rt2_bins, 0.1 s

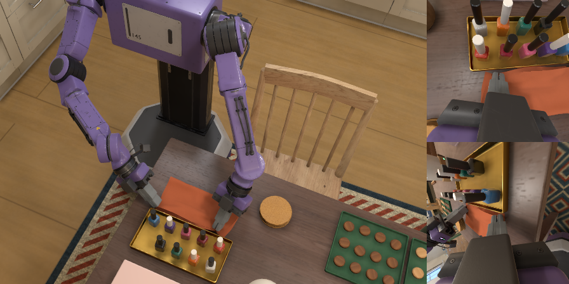R 566 217 776, 16 70 -69, 16 -71 -68, 1. L 559 414 775, 55 -15 -82, -26 -97 0, 2. Camera 1099 562 2003, -53 -18 -82, -39 92 5

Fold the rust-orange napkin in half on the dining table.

0 128 128 128 128 128 128 255 128 128 128 128 128 128 245
